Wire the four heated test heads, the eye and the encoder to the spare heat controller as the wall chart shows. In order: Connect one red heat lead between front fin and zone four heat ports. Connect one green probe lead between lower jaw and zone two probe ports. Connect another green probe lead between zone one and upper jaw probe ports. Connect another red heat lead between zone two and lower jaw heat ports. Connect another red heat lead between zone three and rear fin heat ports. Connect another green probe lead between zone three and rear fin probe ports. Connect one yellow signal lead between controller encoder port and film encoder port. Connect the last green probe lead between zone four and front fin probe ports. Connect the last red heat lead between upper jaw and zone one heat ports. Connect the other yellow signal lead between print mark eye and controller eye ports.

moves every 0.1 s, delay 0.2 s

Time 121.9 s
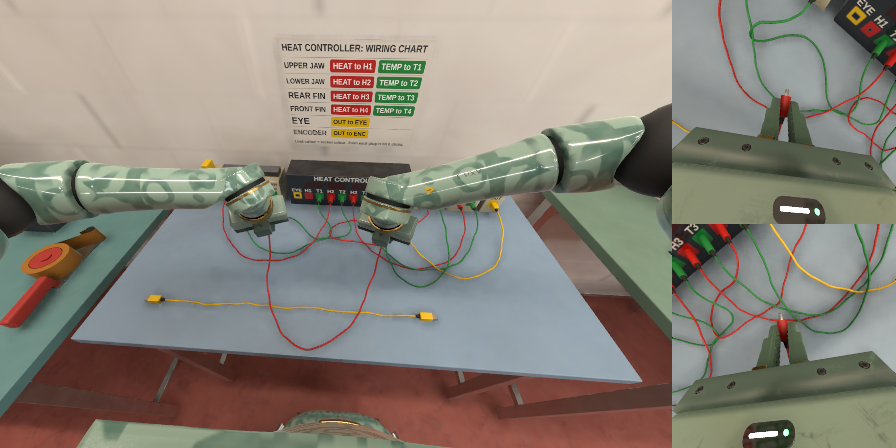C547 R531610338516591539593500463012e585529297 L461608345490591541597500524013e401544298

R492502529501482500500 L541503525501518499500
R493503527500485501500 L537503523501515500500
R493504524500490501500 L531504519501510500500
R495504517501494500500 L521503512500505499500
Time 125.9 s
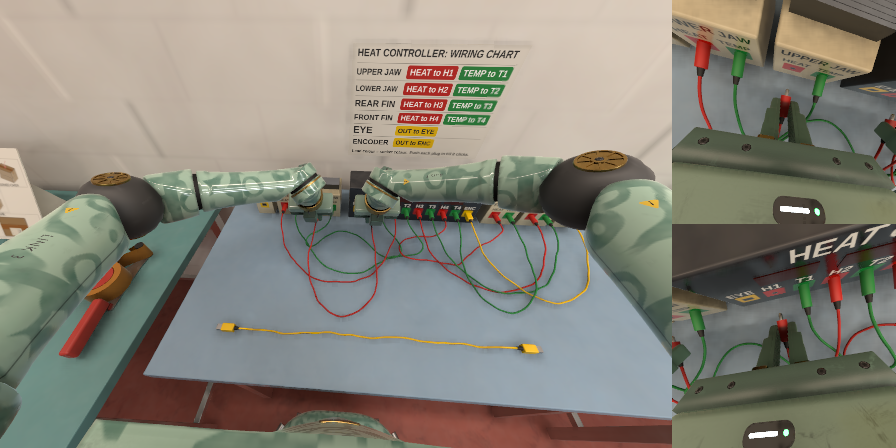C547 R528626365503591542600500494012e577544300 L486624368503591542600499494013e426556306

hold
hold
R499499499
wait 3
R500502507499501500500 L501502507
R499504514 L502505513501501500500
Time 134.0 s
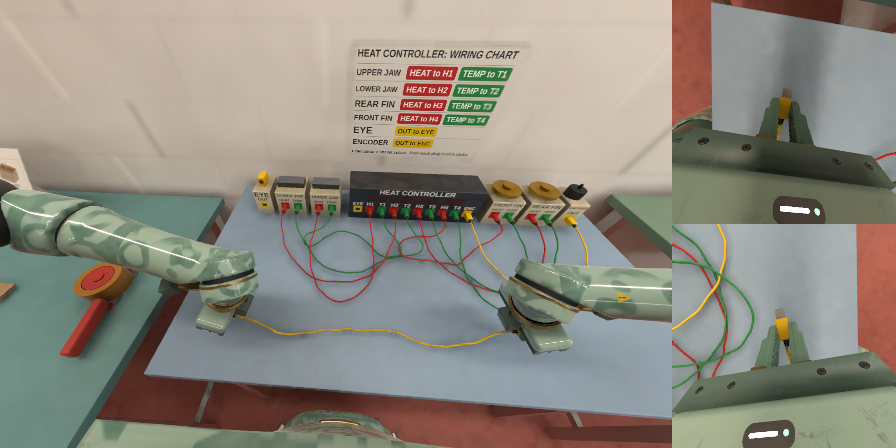C547 R594622288542591505511500401015e629539263 L439622297459591511526500596015e395543294

R466489532500482500500 L499486532501517500500
R465491533500482500500 L500489532500518500500
R465492534501481501500 L501492533500518500500
R465494534501481501500 L501493534501518500500
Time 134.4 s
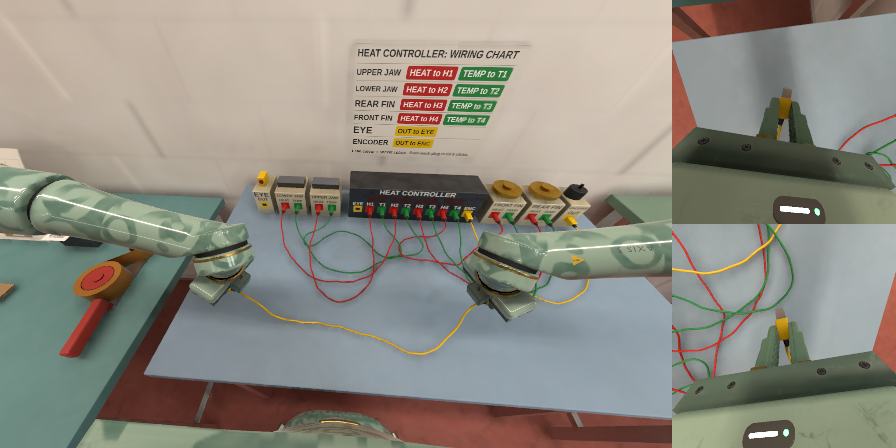C547 R578616304539590516540499408015e619535277 L439615313464591522553500585015e393536293

R465495533500482500500 L500494533501518500500
R464496533500482500500 L500495534501518500500
R464497534500481501500 L500497534501518500500
R465499534501481501500 L501498534501517500500
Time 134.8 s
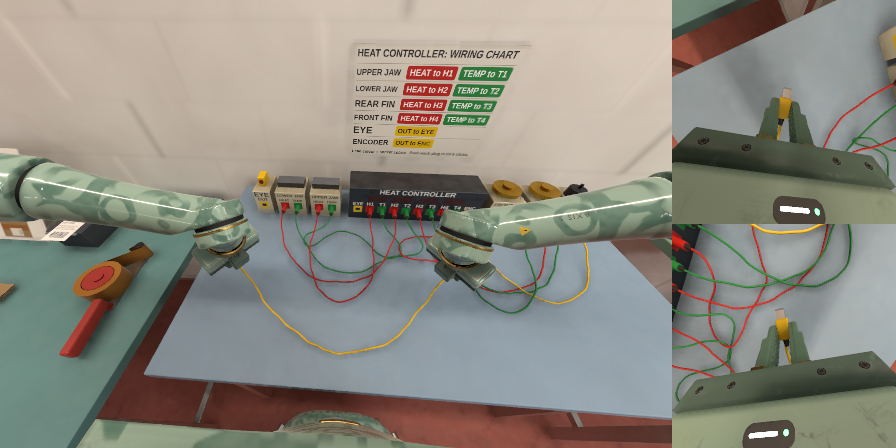C547 R564615317534590525561499421015e607533287 L439613325470591530571500570015e392533292

R465500534501482500500 L501499533501517500500
R465501534501482500500 L501501533501518500500
R465502534500481501500 L501503533501518500500
R465503534500481501500 L502504532500518500500
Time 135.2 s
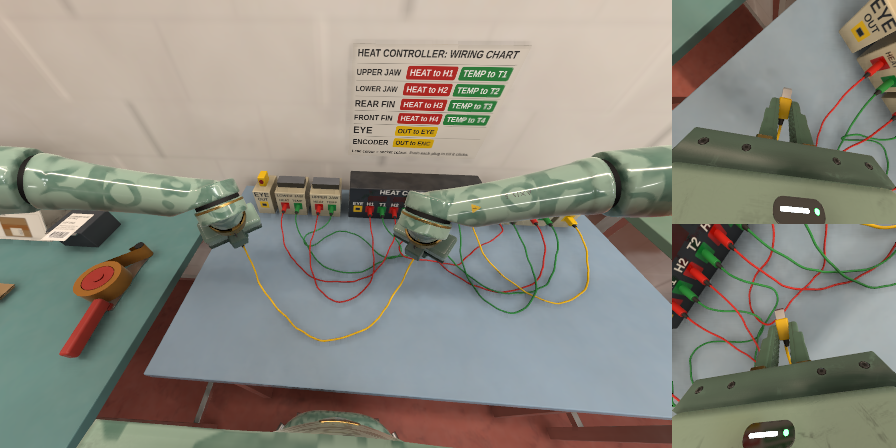C547 R549614332526591533580499440015e595533294 L439613340479591537587500549015e392534291

R466505534501482500500 L502505531500518500500
R466507534501482500500 L501508531501517500500
R467508534501481501500 L501510530501517499500
R468511534501481501500 L502513529500517499500
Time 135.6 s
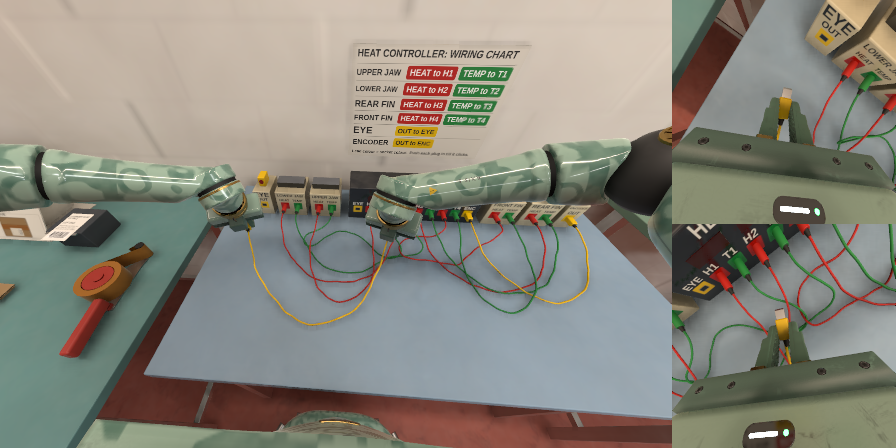C547 R534617346516591539593499464015e584537299 L440615355489591541597501524015e393536293

R471515532501483500500 L502515527500517500500
R479519527501487500500 L502518521501513500500
R487519520501492501500 L501518514501508500500
R495512510 L501512506500504500500
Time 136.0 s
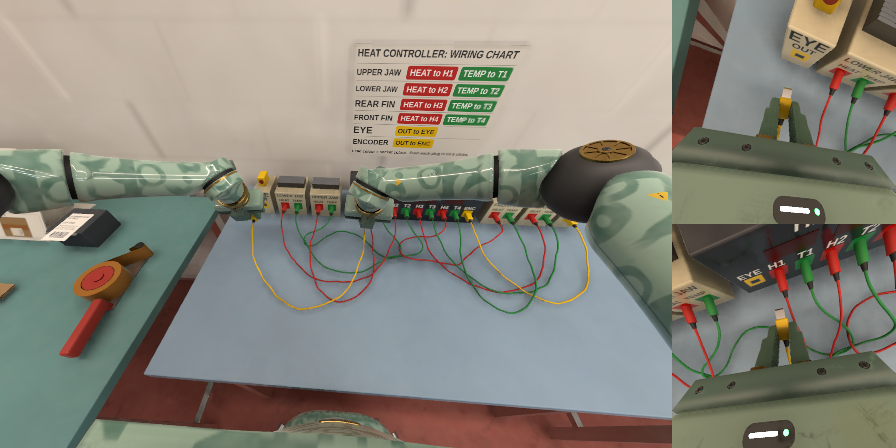C547 R520622360505591541599499489015e572545301 L440621367500591542600500499015e397541296

hold
hold
hold
hold
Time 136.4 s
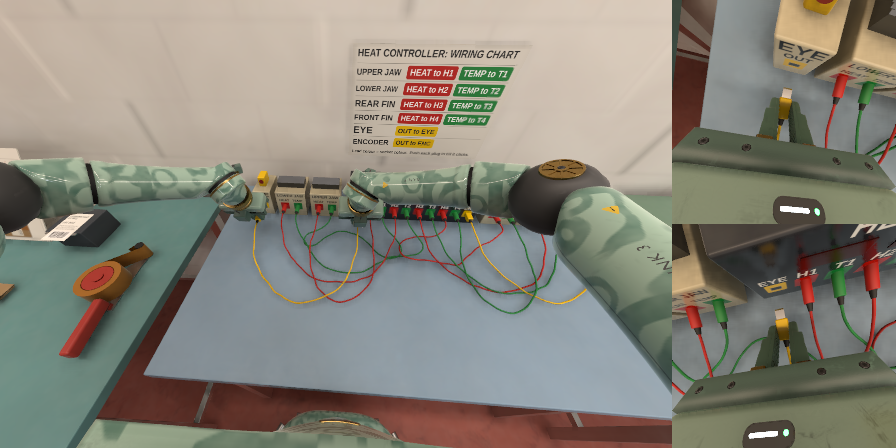C547 R518627364502591542600500494015e570548301 L441625370503591542600500494015e398543297

R501500500
R501500500
R501500500
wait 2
R500499507499501500500 L501500508499501500500
R500499514 L502500516498501500500
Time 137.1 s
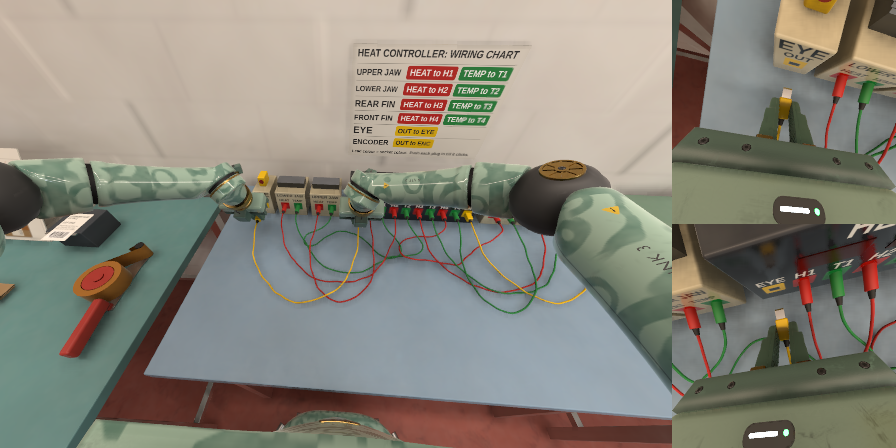C547 R518627364502591542600500494015e570548301 L441625370503591542600500494015e398543297

R500500514 L502500517
R501500511 L501500513
R500499509 L501499510
R500499508 L500499508501500500500
